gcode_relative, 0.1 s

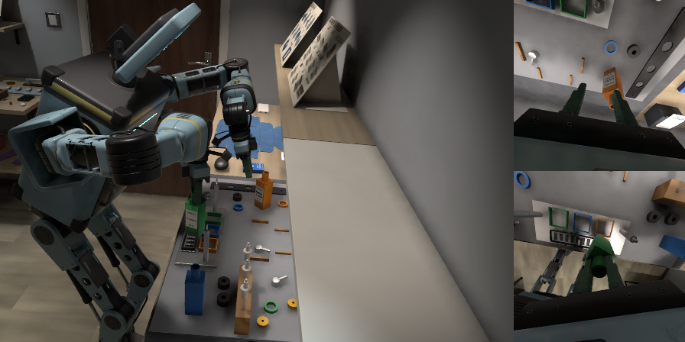R 359 -103 199, 0 0 -100, 58 -82 0, 23. L 462 146 180, 28 4 -96, -19 98 -1, 48. Base. Camera 692 -1065 831, -15 87 -47, 97 21 8

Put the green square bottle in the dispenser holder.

T1 G91 G1 X1.9 Y13.5 Z-0.3 A-0.4 B0.1 C-6.2 S0.5
T2 G91 G1 X10.5 Y12.6 Z-1.5
